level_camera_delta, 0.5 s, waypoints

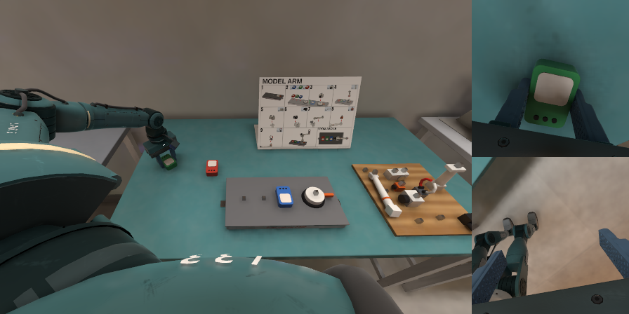R 462 232 -44, 0 100 0, 86 0 -51, 110. L -281 549 521, 0 100 1, -72 1 -70, 46. Base. Head 31 45. Camera 552, 0 71 71, 100 0 0

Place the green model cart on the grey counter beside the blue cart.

L541469480499511500498 B500500500
